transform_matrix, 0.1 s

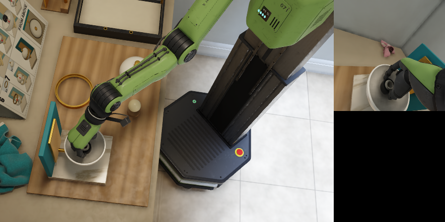R 663 -110 138, 0 0 -100, 99 11 0, 13, tips -1 26 125, 31 64 126, 6 45 69, -10 42 62. Base. Camera 864 253 1357, -37 -23 -90, -76 63 15
matrix: -0.114 0.994 0.000 0.663 0.994 0.114 -0.001 -0.110 -0.001 0.000 -1.000 0.138; gripper: 0.013; thumb: -0.001 0.026 0.125; index: 0.031 0.064 0.126; middle: 0.006 0.045 0.069; ring: -0.010 0.042 0.062
base: 0.000 0.000 0.000

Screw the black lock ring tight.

matrix: -0.114 0.993 -0.001 0.663 0.993 0.114 0.000 -0.110 0.000 -0.001 -1.000 0.138; gripper: 0.002; thumb: 0.011 0.032 0.124; index: 0.023 0.059 0.124
